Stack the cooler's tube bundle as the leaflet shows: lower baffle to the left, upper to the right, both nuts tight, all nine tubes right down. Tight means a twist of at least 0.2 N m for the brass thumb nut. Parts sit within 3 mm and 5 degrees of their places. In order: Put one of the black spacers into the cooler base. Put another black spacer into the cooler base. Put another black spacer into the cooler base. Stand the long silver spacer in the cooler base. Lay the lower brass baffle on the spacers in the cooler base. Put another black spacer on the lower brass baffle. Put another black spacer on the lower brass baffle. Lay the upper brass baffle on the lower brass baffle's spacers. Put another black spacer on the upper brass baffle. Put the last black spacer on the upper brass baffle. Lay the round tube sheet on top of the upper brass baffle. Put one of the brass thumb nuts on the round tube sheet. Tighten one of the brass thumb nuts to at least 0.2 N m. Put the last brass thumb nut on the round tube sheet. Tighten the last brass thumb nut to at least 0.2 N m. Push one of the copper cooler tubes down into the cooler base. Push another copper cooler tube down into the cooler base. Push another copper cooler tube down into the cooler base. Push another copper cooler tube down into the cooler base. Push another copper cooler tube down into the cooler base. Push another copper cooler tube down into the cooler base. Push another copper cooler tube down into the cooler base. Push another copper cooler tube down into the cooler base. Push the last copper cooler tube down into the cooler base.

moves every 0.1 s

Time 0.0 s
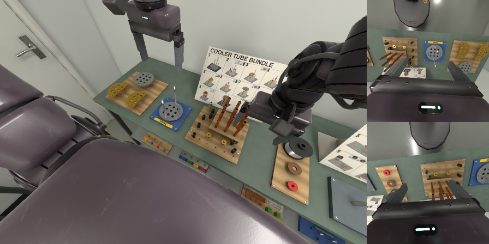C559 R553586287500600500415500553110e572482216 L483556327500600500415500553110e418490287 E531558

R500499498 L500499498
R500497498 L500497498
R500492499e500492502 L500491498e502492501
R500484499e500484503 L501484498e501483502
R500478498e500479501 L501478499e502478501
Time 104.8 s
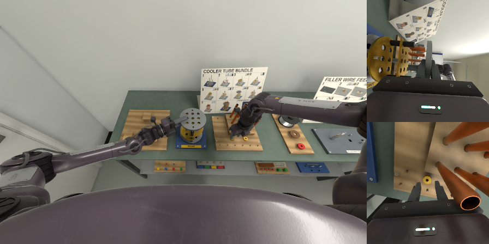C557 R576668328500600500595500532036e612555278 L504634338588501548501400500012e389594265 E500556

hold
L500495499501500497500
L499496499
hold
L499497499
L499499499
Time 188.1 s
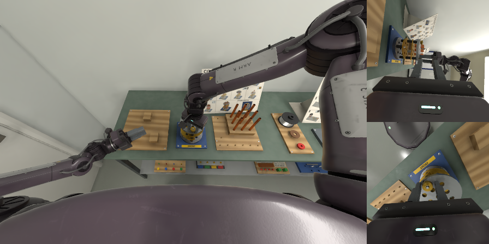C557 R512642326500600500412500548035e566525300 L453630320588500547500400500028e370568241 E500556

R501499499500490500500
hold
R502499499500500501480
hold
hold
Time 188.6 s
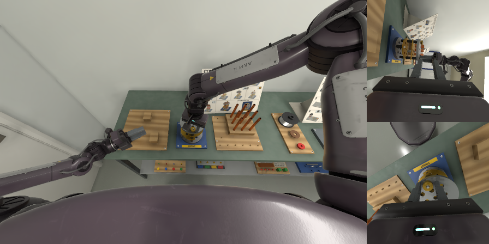C557 R512642326500600500408500539035e566524300 L453630320588500547500400500028e370568241 E500556

hold
hold
hold
R501500499500504500500
R501500499500522500500
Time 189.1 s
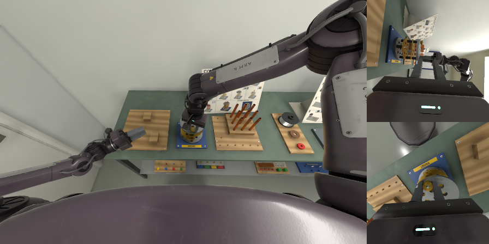C557 R512641326500600500409500542025e566525300 L453630320588500547500400500028e370568241 E500556

R501500499500542500500
R501500499500551499500
R500500499500552499500
R500500499500552500500
R500500499500552500500
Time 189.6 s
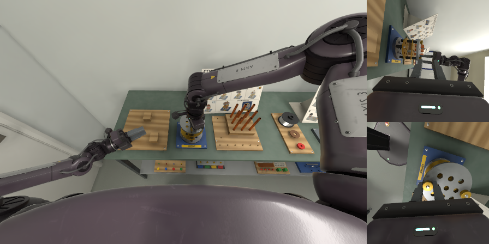C557 R512642326500600500468500595025e571532302 L453630320588500547500400500028e370568241 E500556

R500500499500552500500e505513502
R500500500500552500500
R500500500500552500500
R500500500500552500500
R500500500500552500500
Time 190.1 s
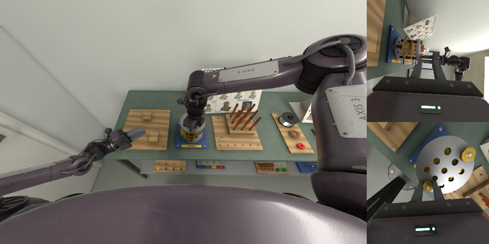C557 R512641326500600500569500572025e574540303 L453630320588500547500400500028e370568242 E500556

R500500500500552500500e504512501
R500500500501552500500
R501500500501553500500e502505500
R501500500500552500500e500500500
R501500500500552500500e498503501
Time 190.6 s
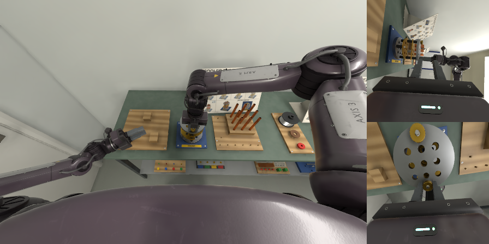C557 R512641326500600500598500480025e577544303 L453630320588500547500400500028e370568241 E500556

R501500500500552500500e496500501
R501500500500552500500
R501500500500552499500e496501501
R501500500500552499500e497499501
R501500500500552500500e496500501
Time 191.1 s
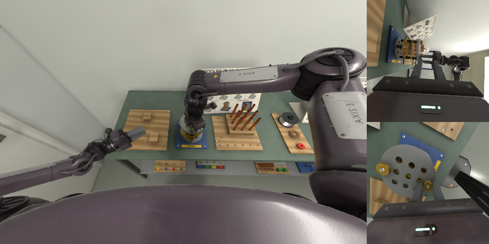C557 R512642326500600500537500407025e577545303 L453630320588500547500400500028e370568242 E500556

R501500500500551500500e498499500
R501500500500542500500
R501500500500532500500e497502501
R501500500500528500500e496495501
R501500499500528500500
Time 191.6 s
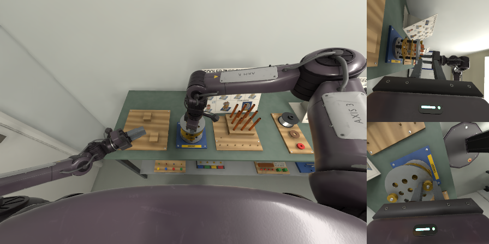C557 R512642326500600500464500407025e576544303 L453630320588500547500400500028e370568242 E500556

R501500499500528500500
R501500499500528500500e501503500
R502500499500528500500e498496500
R502500499500526500500
R501500499500516500500e497499501
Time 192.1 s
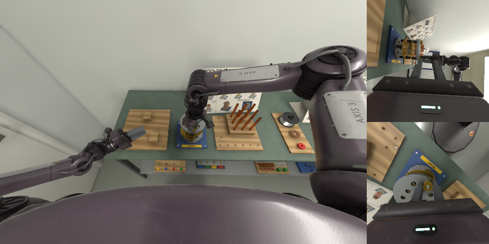C557 R512641326500600500423500436025e577544302 L453630320588500547500400500028e370568241 E500556

R501500499500506500500
hold
hold
R501500499500509500500
R501500499500515500500
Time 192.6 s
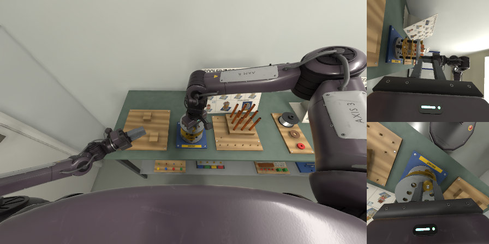C557 R512642326500600500418500443025e576544303 L453630320588500547500400500028e370568241 E500556

R501500499500511500500
R501500499500505500500
hold
hold
R501500498500506500500
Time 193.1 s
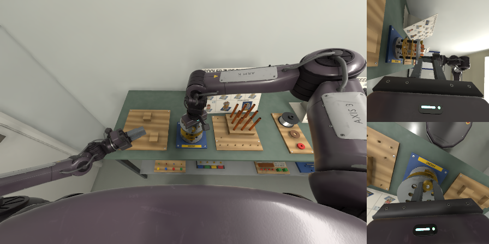C557 R512642326500600500413500451025e576545303 L453630320588500547500400500028e370568241 E500556

R501500498500511500500
R501500499500513501500
R501500499500513501500
R501500499500513500500
R501500499500513500500
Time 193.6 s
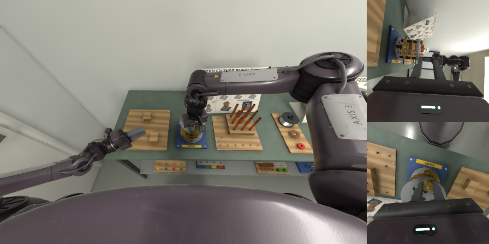C557 R512642326500600500404500471025e577547303 L453630320588500547500400500028e370568241 E500556

R501500499500512500500
R501500498500511500500
R501500499500507500500
hold
hold
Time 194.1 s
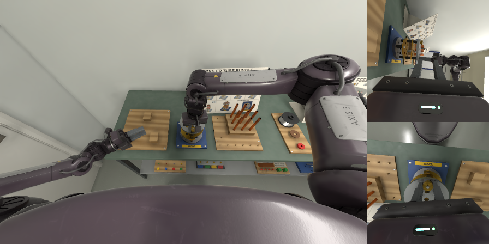C557 R512642326500600500401500486025e577548303 L453630320588500547500400500028e370568241 E500556

R501500499500508501500e499499500
R501500499500514501500
R501499499500511500500
hold
hold
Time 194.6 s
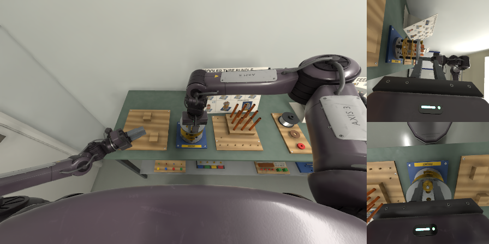C557 R512642326500600500400500499025e578548302 L453630320588500547500400500028e370568241 E500556

R501499499500502500511
hold
hold
hold
hold
hold
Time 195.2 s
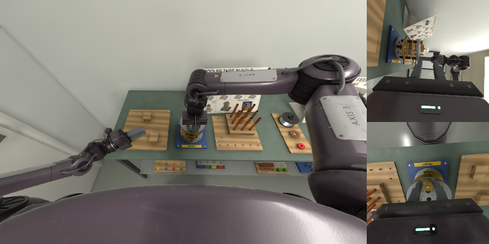C557 R512642326500600500400500500036e578548302 L453630320588500547500400500028e370568241 E500556

R501490499500499500500e498490500
R503480499500497500500e501478498
R514479501500491500500e508479495
R525485504499484500495e517485492
R526492505498476500500
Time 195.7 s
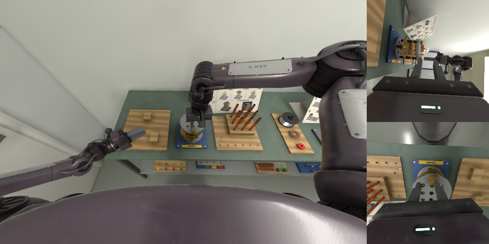C557 R518634327500600499401500486036e582540300 L453630320588500547500400500028e370568241 E500556

R522497503497469499500
R519499503497466499500
R519499503498465499500
R521498503498464498500e501488497
R524499503498464498500e500487497
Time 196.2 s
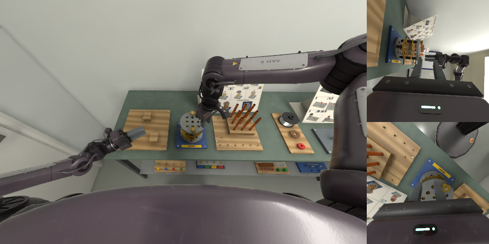C557 R527633329503600496424500435031e585535297 L453630320588500547500400500028e370568241 E500556

R525499505499464498500
R527500506499464498500
R528500506499464497500
R529499506500465497500
R530499506500465497500e507489492
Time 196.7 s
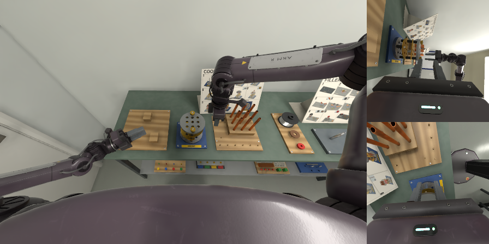C557 R543633333511599499490500401031e589530294 L453630320588500547500400500028e370568241 E500556

R530499507501464497500
R529499507501464498500e516498490
R529500507501465498500e522508490
R530501507502464497500e524510488
R530500508502464497500e524508485
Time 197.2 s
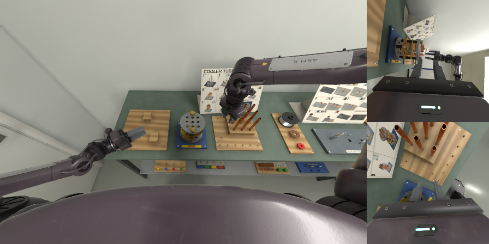C557 R559633337514599509555500417031e599530288 L453630320588500547500400500028e370568241 E500556

R528499508502464498500e527514482
R527499507503464499500e531521478
R528499507503464499500e529520476
R528499507503465499500e525519476
R524500506503469499500e520514478
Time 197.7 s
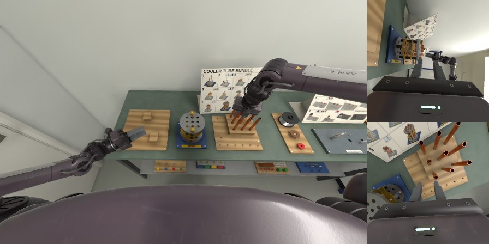C557 R574633342506598521595500470031e614539275 L453630320588500547500400500028e369568241 E500556

R520500505502474499500
R512499503502483499500
R505499501501492500500
hold
hold
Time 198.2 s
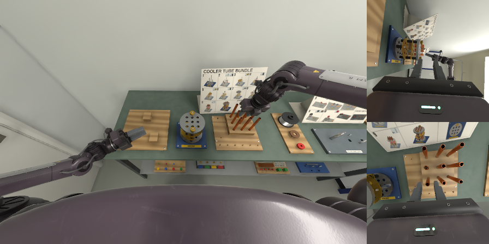C557 R580633344501597524600500497031e619541269 L453630320588500547500400500028e369568242 E500556

hold
hold
hold
R500499498
R499499498
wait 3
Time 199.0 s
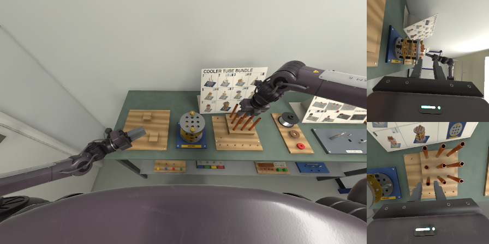C557 R580633343501597524600500497031e619541269 L453630320588500547500400500028e369568242 E500556

R501507499
R501514498
R500516498
R500514499500500500477e499511504
R501512498
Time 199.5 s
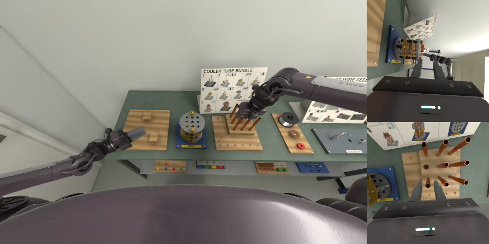C557 R580640343501597524600500497031e618544270 L453630320588500547500400500028e369568241 E500556

R501508498
hold
hold
hold
hold
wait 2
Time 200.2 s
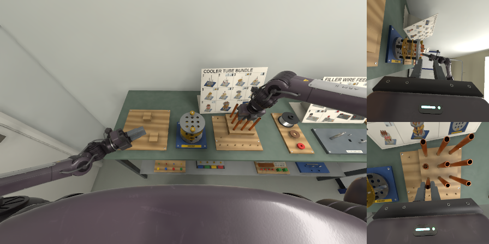C557 R580642343501597524600500497013e618545270 L453630320588500547500400500028e369568241 E500556

R500487499
R500473499
R500462499
R496457498
R481460495
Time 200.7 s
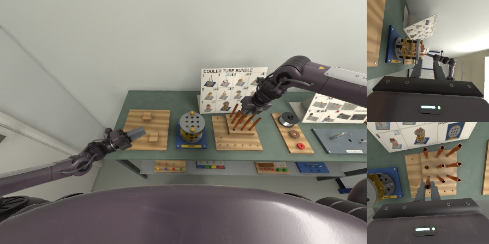C557 R579627343501597524600500497013e619541267 L453630320588500547500400500028e369568241 E500556

R464467493
R453473493e483482520
R449476492e477477523
R450478491e474473522
R450479491e469469521
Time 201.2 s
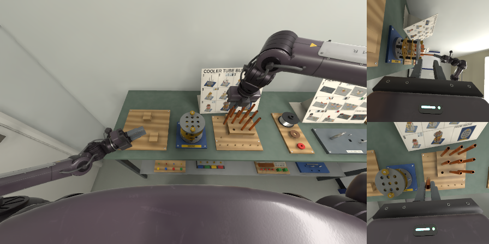C557 R555612340501597524600500497013e610530277 L453630320588500547500400500028e369568241 E500556

R450479491e466471520
R451479491e464471517
R451479491e462475515
R450480491e461480514
R450482491e458478510
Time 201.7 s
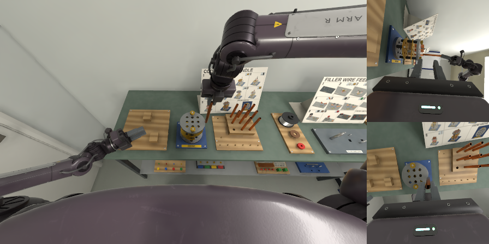C557 R530602336501597524600499497013e590515286 L453630320588500547500400500028e370568241 E500556

R451484492e457480509
R455495492e460492512
R461507492e465501513
R477516495
R494518498
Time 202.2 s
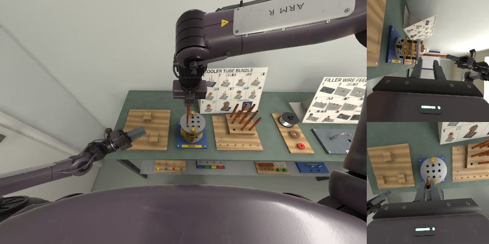C557 R505601333501597524600499497013e571511292 L453630320588500547500400500028e370568242 E500556

R503513499
R503505499
R501501498
hold
hold
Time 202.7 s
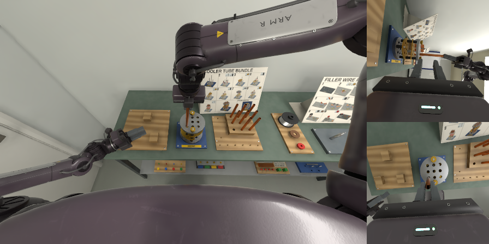C557 R504605333501597524600500497013e570513293 L453630320588500547500400500028e370568241 E500556

hold
hold
hold
R503499499
R503499499
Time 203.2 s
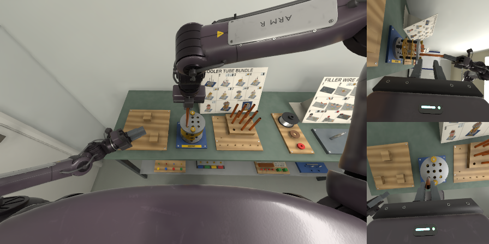C557 R505605333501597524600500497013e571513293 L453630320588500547500400500028e370568241 E500556

hold
hold
R502501498
R502504498
R501506498
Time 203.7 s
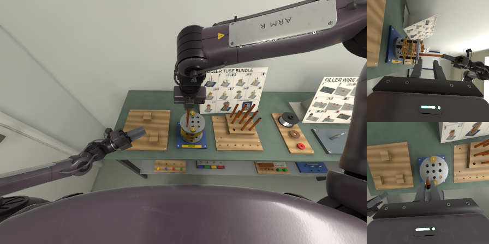C557 R505606333501597524600500497013e571514293 L453630320588500547500400500028e370568241 E500556

R501506499
hold
hold
R501499498
hold
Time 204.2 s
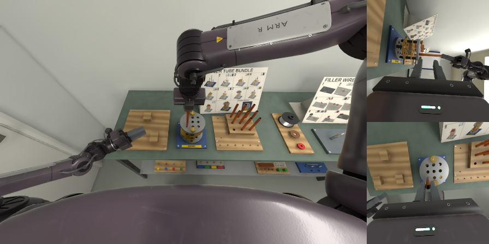C557 R505608333501597524600500497013e571515294 L453630320588500547500400500028e370568241 E500556

hold
hold
R501499499
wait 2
R501509498
R501520498
R501530499
R501536499
